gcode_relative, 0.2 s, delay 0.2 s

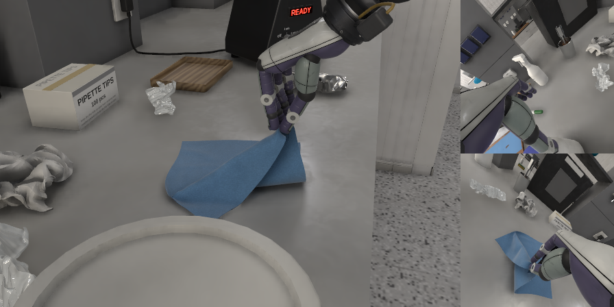R 413 -581 102, 4 0 -100, 100 -9 4, 0, tips 16 43 124, 21 57 122, 4 50 124, -13 48 119, -28 50 106. L 566 -95 226, 0 0 -100, -100 0 0, 93, tips 15 10 122, 21 -103 119, 4 -105 123, -13 -106 119, -28 -102 98. Camera 320 -94 326, 28 -83 -48, -95 -31 -2

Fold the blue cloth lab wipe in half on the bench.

T1 G91 G1 X-0.9 Y0.5 Z0.7
T1 M100 (index) -0.1 3.3 1.0
T2 G91 G1 X0.1 Y-1.0 Z-0.1
